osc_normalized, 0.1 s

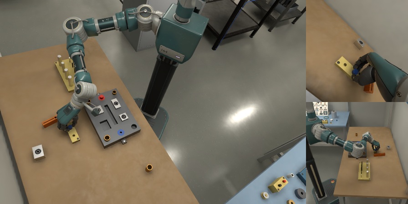R 594 -268 34, 0 1 -100, 90 -44 0, 16, tips 15 32 125, 23 63 125, 6 61 126, -10 40 66, -21 39 60. Base. Camera 934 80 980, -58 -4 -81, -37 91 21

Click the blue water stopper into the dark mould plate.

[0.000, 0.000, 0.000, 0.000, 0.000, 0.000, 0.72, 0.000, 0.000, 0.000, 0.000, -0.013, 0.000, 0.000, 0.000, 0.000, 0.000, 0.000, 0.000, 0.000, 0.000, 0.000, 0.000, 0.000, 0.000]
